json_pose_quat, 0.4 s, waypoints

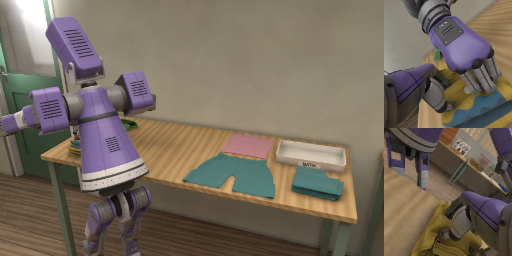R 407 -86 86, 0 0 -100, -55 84 0, 35, tips 15 19 125, 21 68 125, 4 69 125, -12 65 122. L 485 -35 86, 1 0 -100, -55 84 -1, 34, tips 15 -22 124, 21 -71 126, 4 -70 125, -13 -64 122. Base. Camera -1304 418 879, 76 -52 -39, -57 -82 -1
{"right": {"position": [0.407, -0.086, 0.086], "rotation": [0.000, 0.287, -0.958, 0.001], "gripper": 0.035, "thumb": [0.015, 0.019, 0.125], "index": [0.021, 0.068, 0.125], "middle": [0.004, 0.069, 0.125], "ring": [-0.012, 0.065, 0.122]}, "left": {"position": [0.485, -0.035, 0.086], "rotation": [0.002, -0.287, 0.958, -0.002], "gripper": 0.034, "thumb": [0.015, -0.022, 0.124], "index": [0.021, -0.071, 0.126], "middle": [0.004, -0.070, 0.125], "ring": [-0.013, -0.064, 0.122]}, "base": [0.000, 0.000, 0.000]}

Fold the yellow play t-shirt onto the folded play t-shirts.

{"right": {"position": [0.397, -0.072, 0.084], "rotation": [0.002, 0.287, -0.958, 0.000], "gripper": 0.033, "thumb": [0.015, 0.022, 0.124], "index": [0.021, 0.069, 0.125], "middle": [0.004, 0.070, 0.125], "ring": [-0.012, 0.064, 0.122]}, "left": {"position": [0.477, -0.020, 0.083], "rotation": [0.001, -0.287, 0.958, 0.001], "thumb": [0.015, -0.020, 0.124], "index": [0.021, -0.070, 0.126]}}
